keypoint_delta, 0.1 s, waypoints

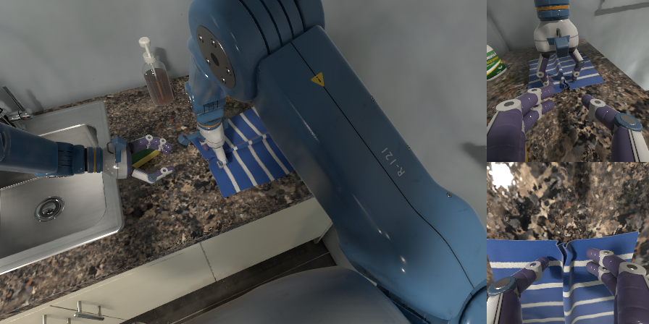R -78 605 443, 0 100 7, -51 -6 86, 55, tips 0 -37 146, 12 35 146, -12 35 147. L -192 549 386, 87 40 30, 25 17 -95, 40, tips 0 29 145, 12 -28 146, -12 -28 147. Camera 631, 1 82 57, 100 -1 0

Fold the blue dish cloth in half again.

R556481531503500497498499504t500500500i500501500m500501500 L500500500501502496499499505t500500500i500500500m500500500
